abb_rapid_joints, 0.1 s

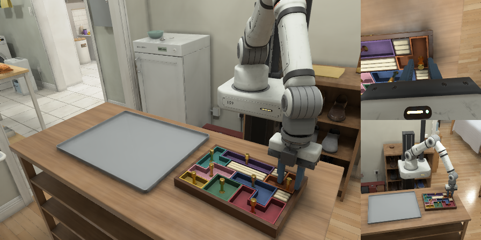R joints -32 43 96 0 41 37, 542 304 909, 0 0 -100, 8 100 0, 32. Torso joints 555. Base. Camera 1131 409 1378, -71 -54 -45, -58 81 -6
MoveAbsJ [-32.2,43.5,96.2,0.1,40.5,36.5], vmax, fine, tool0;
g_MoveTo 32.4;
Set_torso [555.2];
Set_base [0.0,0.0,0.0];

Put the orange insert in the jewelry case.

MoveAbsJ [-32.2,42.0,96.1,0.1,42.1,36.5], vmax, fine, tool0;
g_MoveTo 72.4;
